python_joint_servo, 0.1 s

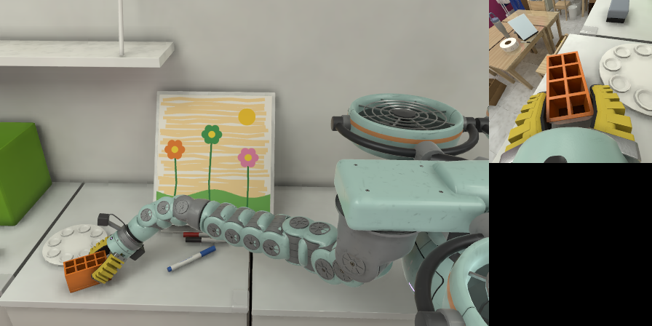R joints 45 28 -11 2 43 -19 116, 847 -158 36, 75 33 -57, 43 -90 4, 55. Torso joints 688. Camera 461 531 723, 2 -87 -49, -100 -3 0
arm.servo_j([0.778, 0.487, -0.183, 0.031, 0.759, -0.332, 2.025])
arm.gripper.move(0.055)
torso.move(0.688)

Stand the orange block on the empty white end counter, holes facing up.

arm.servo_j([0.779, 0.487, -0.184, 0.031, 0.758, -0.332, 2.026])
arm.gripper.move(0.042)
